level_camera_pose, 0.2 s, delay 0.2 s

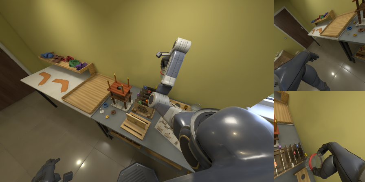R 205 378 583, 9 100 1, -14 0 99, 46, tips 16 16 124, 24 75 125, 6 78 125, -10 42 56, -22 42 51. L -386 608 28, -9 99 10, 67 13 -73, 96, tips 15 12 123, 21 -106 124, 4 -106 125, -13 -107 122, -28 -104 102. Base. Head -26 46. Camera 863, 0 72 70, 100 0 0
R551594396509600501486500599046t500500500i500500500m500500500r500500500l500500500 L404652257491599510567513427096t500500500i500500500m500500500r500500500l500500500 B500500500 E500500

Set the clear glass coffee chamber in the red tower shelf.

R550594396509600501485500599031t501518497i499492498m500491498l501499501 L403652257491599510567513427096 B524543480
